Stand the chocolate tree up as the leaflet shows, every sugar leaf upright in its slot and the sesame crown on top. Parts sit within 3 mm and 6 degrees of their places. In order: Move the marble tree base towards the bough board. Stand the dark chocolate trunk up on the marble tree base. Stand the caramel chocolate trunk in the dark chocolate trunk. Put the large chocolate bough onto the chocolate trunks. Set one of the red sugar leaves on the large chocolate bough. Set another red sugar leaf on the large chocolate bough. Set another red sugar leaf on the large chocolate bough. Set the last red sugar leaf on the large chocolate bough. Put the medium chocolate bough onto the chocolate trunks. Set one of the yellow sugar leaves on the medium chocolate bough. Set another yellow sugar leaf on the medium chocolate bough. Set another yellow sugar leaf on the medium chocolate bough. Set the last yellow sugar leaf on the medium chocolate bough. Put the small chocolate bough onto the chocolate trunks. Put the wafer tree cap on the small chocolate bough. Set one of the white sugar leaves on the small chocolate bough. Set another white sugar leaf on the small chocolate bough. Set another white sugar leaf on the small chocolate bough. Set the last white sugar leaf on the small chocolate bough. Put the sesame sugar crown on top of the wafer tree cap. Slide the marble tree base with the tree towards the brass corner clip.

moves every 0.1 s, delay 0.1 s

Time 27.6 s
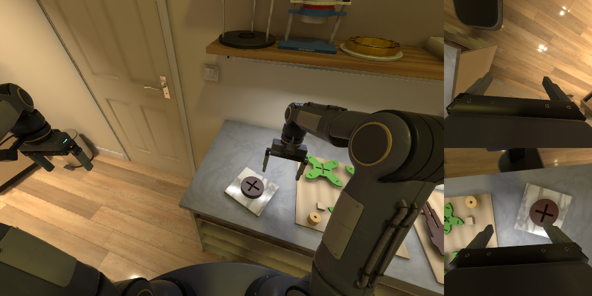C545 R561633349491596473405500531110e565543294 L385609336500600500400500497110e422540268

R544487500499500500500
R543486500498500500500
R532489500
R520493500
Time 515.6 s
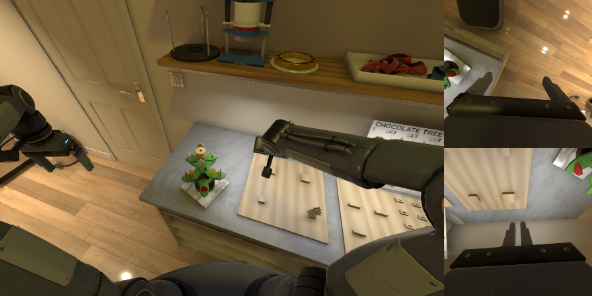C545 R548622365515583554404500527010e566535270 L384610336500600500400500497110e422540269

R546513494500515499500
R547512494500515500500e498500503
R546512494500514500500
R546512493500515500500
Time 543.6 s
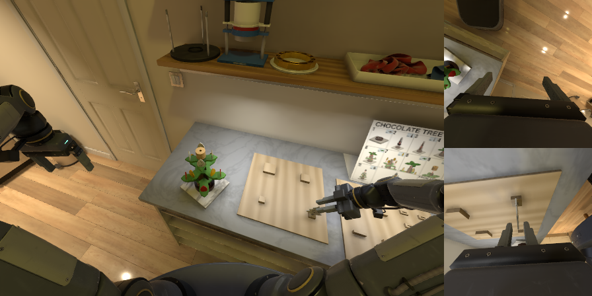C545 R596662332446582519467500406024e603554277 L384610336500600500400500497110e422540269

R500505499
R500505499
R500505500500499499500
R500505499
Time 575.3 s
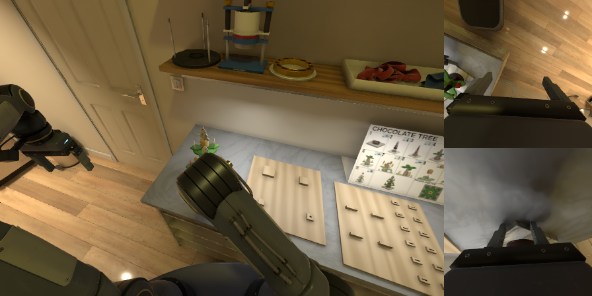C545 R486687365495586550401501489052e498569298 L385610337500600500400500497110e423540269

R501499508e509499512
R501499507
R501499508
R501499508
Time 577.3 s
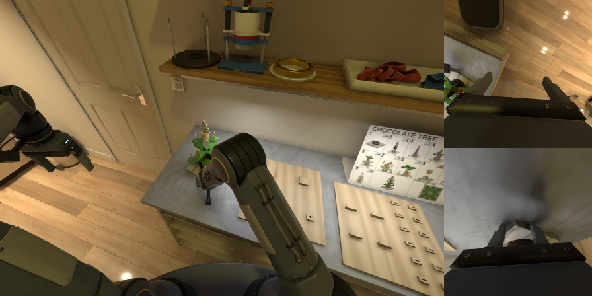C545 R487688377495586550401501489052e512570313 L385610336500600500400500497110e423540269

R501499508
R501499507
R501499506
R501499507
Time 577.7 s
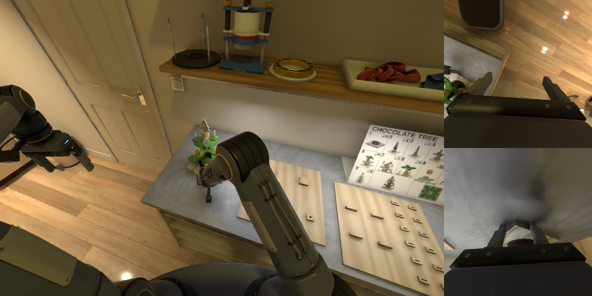C545 R487688379495586550401500489052e514571315 L385610336500600500400500497110e423540269

R501500508
R501499508
R501499505
hold
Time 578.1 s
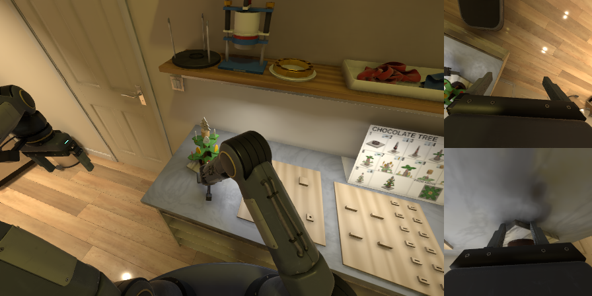C545 R487687381495586550401501489052e516572316 L385610336500600500400500497110e423540269

R501499503
hold
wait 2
R501499503
R501499504
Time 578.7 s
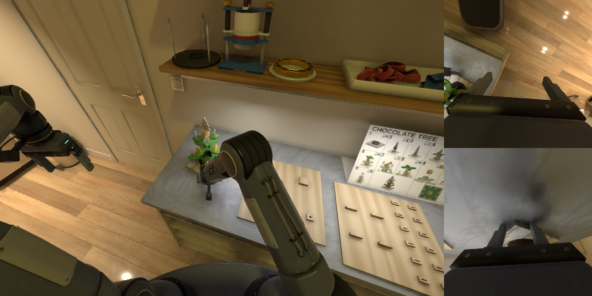C545 R487687381495586550401501489052e516572317 L385610336500600500400500497110e423540269

R501499505
R501499507
R502499508
R502499508
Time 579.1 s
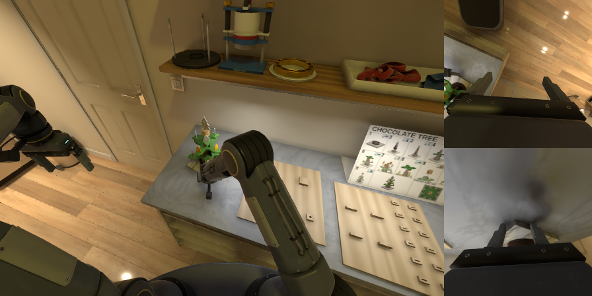C545 R487687384495586550401501489052e517572318 L385610336500600500400500497110e423540269

R502499506
R502499507
R502499508
R502499508
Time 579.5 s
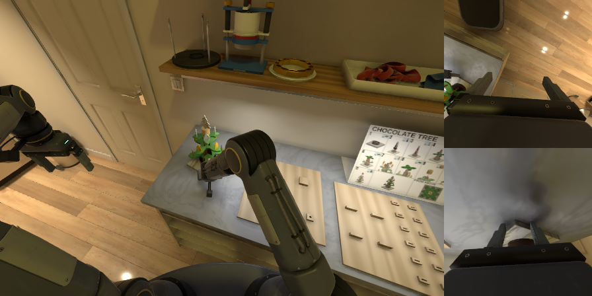C545 R487687386495586550401501489052e519573320 L385610336500600500400500497110e423540269

R502499508
R502499508
R503499508
R502499506
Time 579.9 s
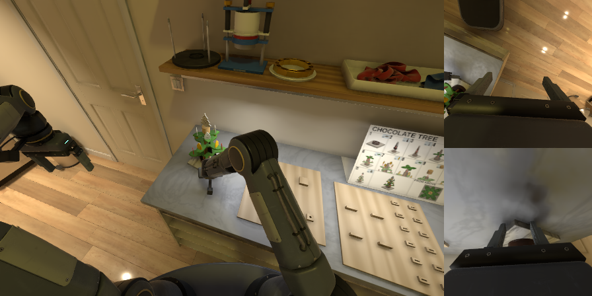C545 R488687388495586550401501489052e520574321 L385610336500600500400500497110e423540269

R502499507
R502499508
R502500508
R502500506
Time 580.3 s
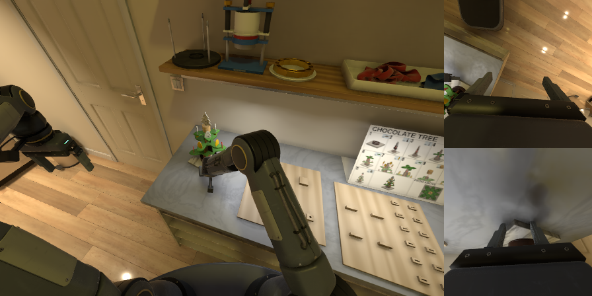C545 R488687391495586550401501489052e522575323 L385610336500600500400500497110e423540269

R502499506
R502499508
R502499508
R501499506
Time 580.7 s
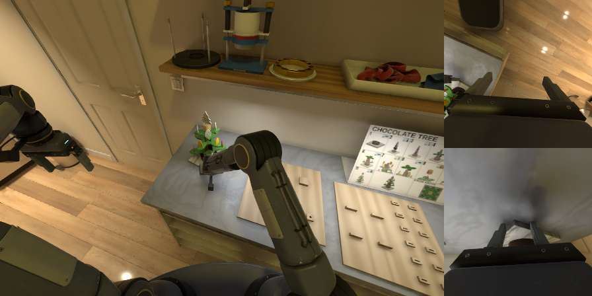C545 R488687393495586550401501489052e524577324 L385610336500600500400500497110e423540269

R501500507
R502499507
R502499508
R502499508
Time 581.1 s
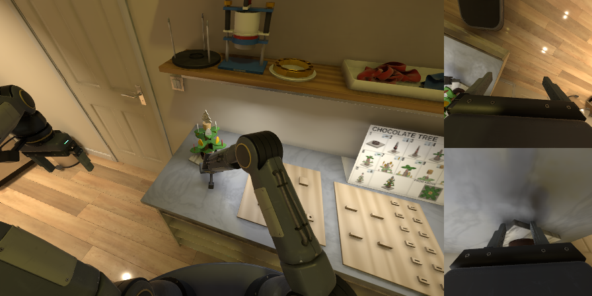C545 R489687395495586550401501489052e525578325 L385610336500600500400500497110e423540269

R502499507
R502499507
R502499507
R502499508
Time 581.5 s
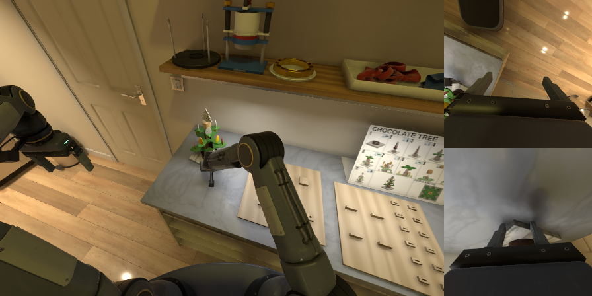C545 R489687398495586550401501489052e527580327 L385610336500600500400500497110e423540269

R502499508
R502499508
R502499508
R502499507
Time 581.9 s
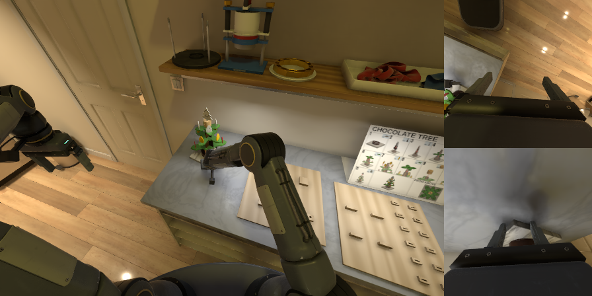C545 R489687401495586550401501489052e528581328 L385610336500600500400500497110e423540269

R502499507
R502499507
R502499507
R502499507
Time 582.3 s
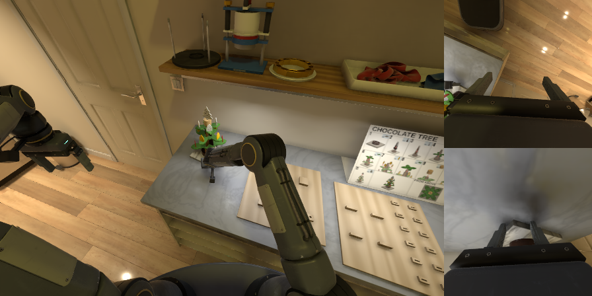C545 R490687403495586550401501489052e529583330 L385610336500600500400500497110e423540269

R502499507
R502499507
R502499508
R502499507
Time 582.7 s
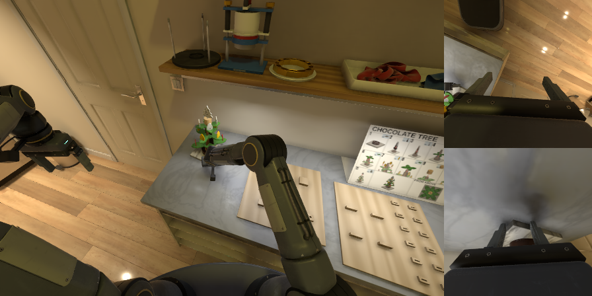C545 R490687406495586550401501489052e531585331 L385610336500600500400500497110e423540268

R501499506
R501499507
R502499508
R502499507
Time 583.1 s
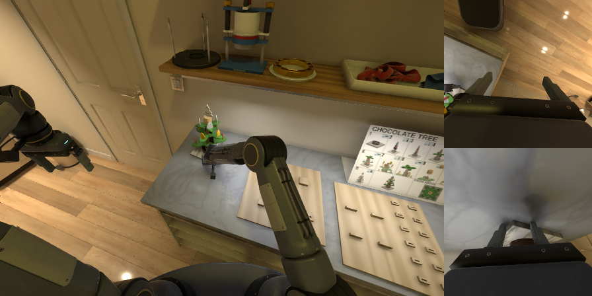C545 R490687408495586550401501489052e531586332 L385610336500600500400500497110e423540269

R501499506
R501499505
R501499504
hold
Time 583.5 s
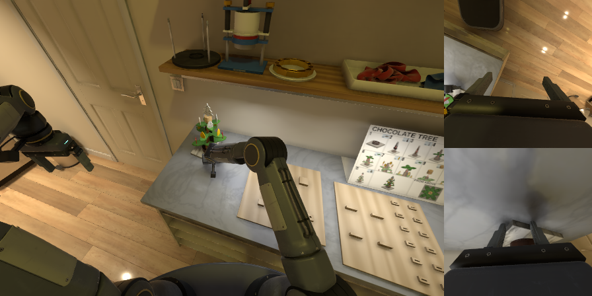C545 R490687410495586550401501489052e532588332 L385610336500600500400500497110e422540269

hold
hold
R501498497
R501497492
R501496484e498488494
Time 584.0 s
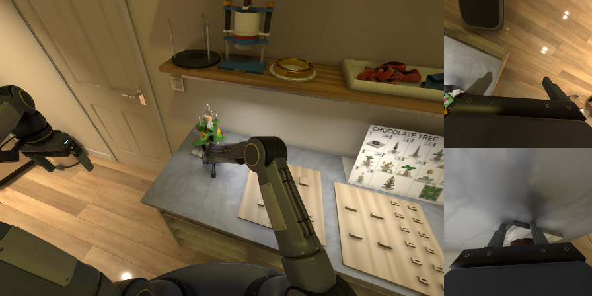C545 R491687409495586551401501490051e532587332 L385610336500600500400500497110e423540268

R503494478
R504490477
R506488478
R506487479
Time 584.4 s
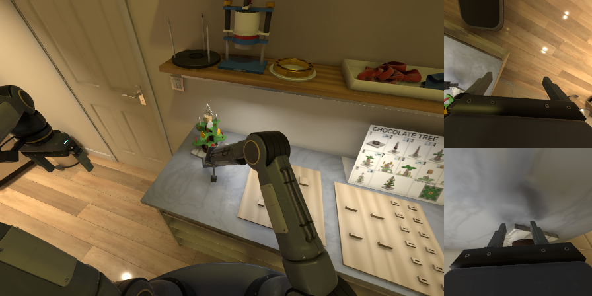C545 R492683400495586551401500490051e530577327 L385610336500600500400500497110e423540268

R507486480
R508484480
R508484480500500500538
R509484483501499500500
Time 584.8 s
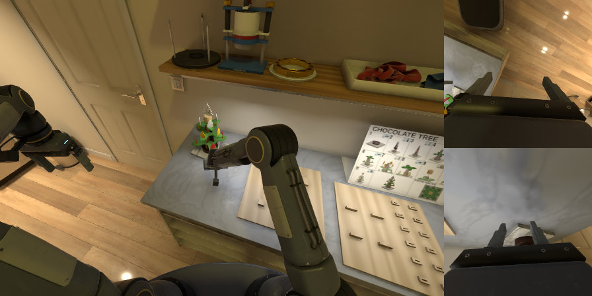C545 R495677392495586551401500490051e531568321 L385610336500600500400500497110e422540268

R509483487503497501500e503482486
R511482492506496502500
R512481495508494502500e486482477
R511484496507494502500e493486483
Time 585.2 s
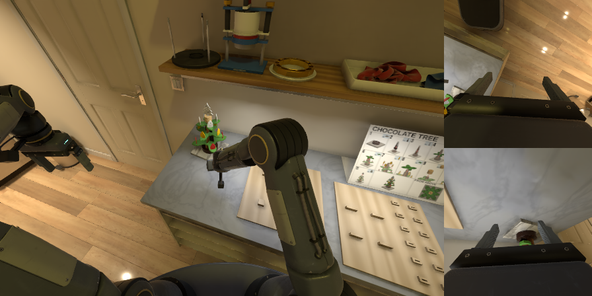C545 R499670388490581557401499483089e528560312 L385610336500600500400500497110e422540268

R509489496505495502500
R509491497504496502500e526494504
R510489497505495502500
R511484496508494502500
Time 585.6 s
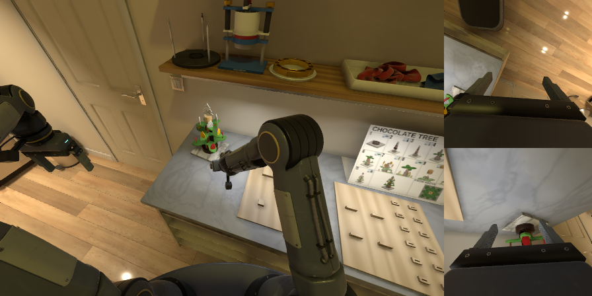C545 R502666387484578561403498477089e534557312 L385610336500600500400500497110e422540268

R512480496509493503500
R511480496509492503500
R511481496509492503500
R511480496509493503500
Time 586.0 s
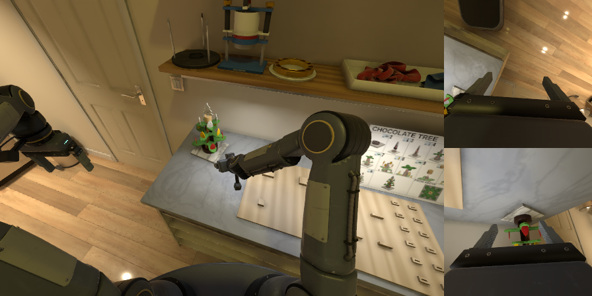C545 R506658386475569568406498467089e555556314 L385610336500600500400500497110e422540268

R512480496509493503500
R512480495509492503500e544507494
R513481495508492503500e547511493
R513481495508493503500e553518493
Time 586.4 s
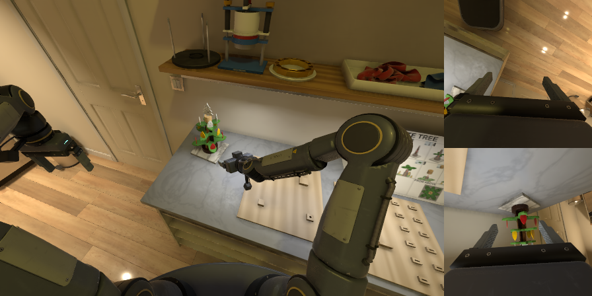C545 R512649384463557573410499455089e578558311 L385610336500600500400500497110e422540268

R511483496508494503500e550522494
R508487498506495502500e538520495
R504492499503497501500
R501497499501499501500
